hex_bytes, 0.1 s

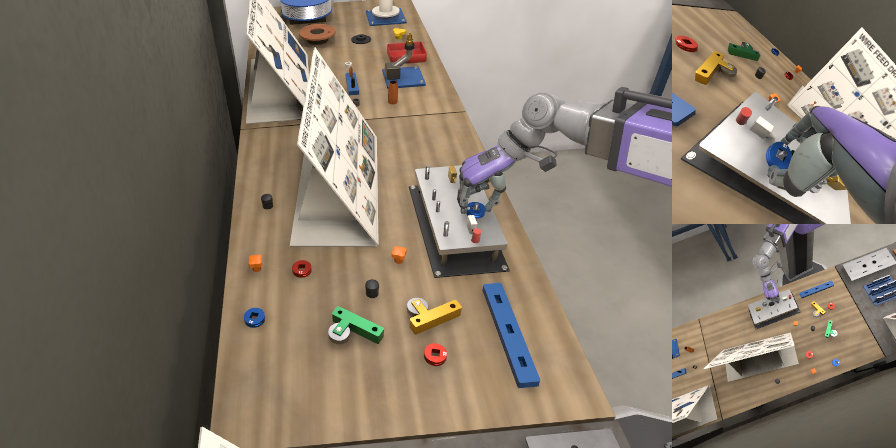R 257 749 876, 2 100 -1, -100 2 -6, 14, tips 15 24 122, 15 74 123, 7 33 70, -8 29 64, -17 31 57. Base. Camera 834, -3 67 75, 100 5 0

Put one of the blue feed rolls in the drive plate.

800800800800800800CFF8077F38027FF80F80280080080080C8007F4801800813800800800
